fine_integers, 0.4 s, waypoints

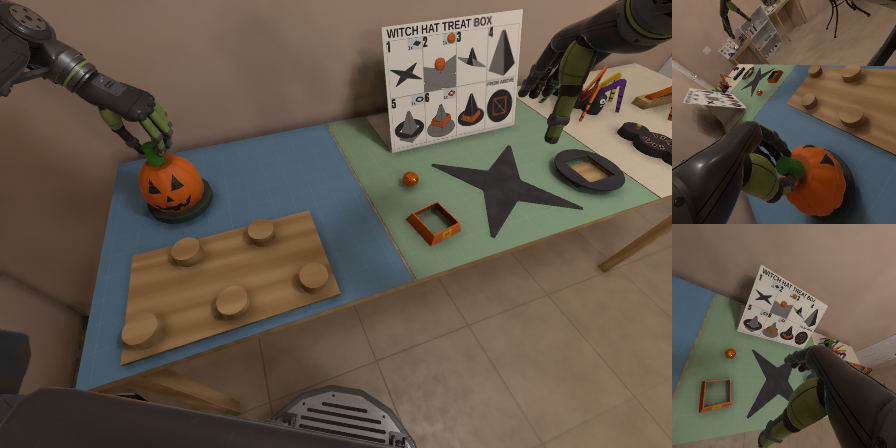R 511 -217 296, 0 0 -100, 100 0 0, 96, tips 15 -12 123, 21 106 124, 4 106 125, -13 107 122, -28 104 102. L 510 451 156, 0 -1 -100, -10 100 -1, 23, tips 15 -27 125, 22 -66 125, 4 -65 125, -12 -60 122, -28 -62 109. Base. Camera 97 12 513, 61 9 -79, 15 -99 0
51088,-21714,29623,-22208,-22212,29,9600,1496,-1195,12309,2111,10564,12424,395,10618,12530,-1254,10668,12163,-2815,10435,10223,51001,45116,15571,-1508,31356,-124,2325,1521,-2687,12464,2163,-6571,12549,446,-6453,12479,-1239,-6021,12170,-2804,-6216,10948,0,0,0

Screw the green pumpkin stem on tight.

51074,-21652,29624,-22201,-22217,21,9600,1493,-1193,12310,2113,10562,12425,394,10616,12531,-1256,10666,12164,-2816,10434,10224,50935,45303,15420,-11855,29139,15,3675,1518,-2054,12478,2156,-7309,12571,444,-7216,12537,-1241,-7235,12170,-2756,-7333,10950,4,3,-3
